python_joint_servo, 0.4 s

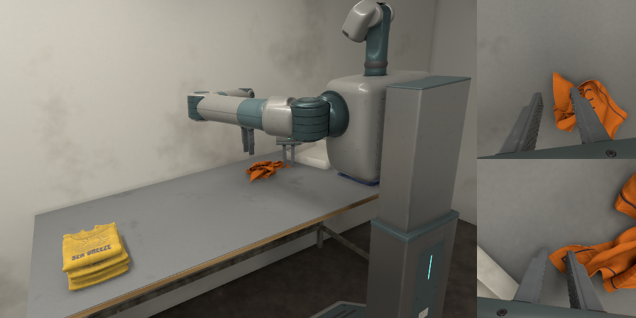R joints 73 25 -85 75 76 -82 85, 703 -150 13, 2 3 -100, 57 82 3, 27. L joints 92 25 -95 88 92 -85 -27, 660 111 163, 0 0 -100, 100 0 0, 42. Torso joints 722. Base. Camera -636 835 665, 84 -43 -34, -48 -87 -8
right.servo_j([1.269, 0.438, -1.483, 1.306, 1.320, -1.424, 1.478])
right.gripper.move(0.027)
left.servo_j([1.607, 0.443, -1.664, 1.540, 1.601, -1.491, -0.479])
left.gripper.move(0.042)
torso.move(0.722)
base.move(0.000, 0.000, 0.000)

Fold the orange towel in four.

right.servo_j([1.269, 0.418, -1.482, 1.278, 1.321, -1.423, 1.469])
right.gripper.move(0.016)
left.servo_j([1.607, 0.443, -1.664, 1.538, 1.601, -1.491, -0.480])
